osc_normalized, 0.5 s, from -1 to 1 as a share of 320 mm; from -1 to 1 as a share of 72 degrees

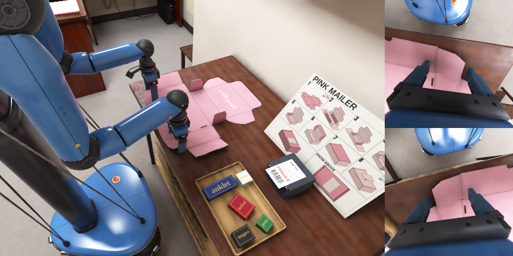R 381 -115 31, 0 7 -100, 2 100 7, 90. L 384 195 32, -1 -8 -100, 1 100 -8, 90. Base. Camera 170 -642 764, 30 58 -76, 90 -44 3

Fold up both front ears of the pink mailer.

[-0.002, 0.002, -0.045, -0.051, 0.003, 0.000, -0.91, 0.005, -0.002, -0.028, -0.015, -0.001, 0.000, -0.91, 0.000, 0.000, 0.000]
